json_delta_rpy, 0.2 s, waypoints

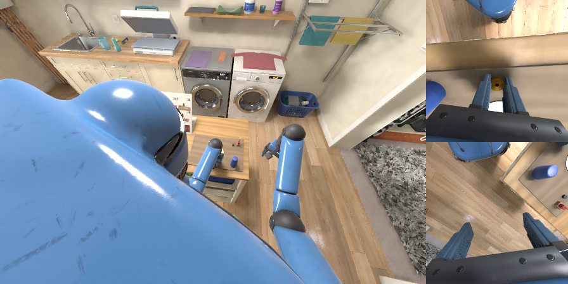R 525 92 238, 0 0 -100, 0 100 0, 94. L 369 352 23, 0 0 -100, -43 90 0, 25. Base. Camera 79 53 886, 38 42 -83, 74 -67 0

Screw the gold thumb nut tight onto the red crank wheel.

{"right": {"position": {"x": 0.0, "y": 0.2, "z": 0.0}}, "left": {"position": {"x": -2.8, "y": 4.2, "z": 12.7}, "rotation": {"roll": 0.0, "pitch": 0.0, "yaw": 3.0}, "grip": 0.16}}
